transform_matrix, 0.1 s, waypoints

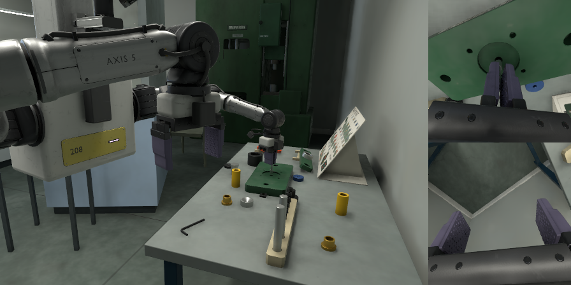R 504 -125 1138, 0 0 -100, 30 96 0, 94. L 383 594 905, 0 0 -100, 34 94 0, 6. Base. Camera 791 -517 1288, -50 82 -26, 85 52 1
right matrix: -0.955 0.297 0.002 0.504 0.297 0.955 -0.001 -0.125 -0.002 0.000 -1.000 1.138; gripper: 0.094
left matrix: -0.940 0.341 -0.005 0.383 0.341 0.940 -0.002 0.594 0.004 -0.003 -1.000 0.905; gripper: 0.006
base: 0.000 0.000 0.000

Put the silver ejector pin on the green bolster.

right matrix: -0.955 0.297 0.002 0.503 0.297 0.955 -0.001 -0.126 -0.002 0.000 -1.000 1.138
left matrix: -0.944 0.329 -0.004 0.383 0.329 0.944 -0.003 0.594 0.003 -0.004 -1.000 0.895; gripper: 0.000
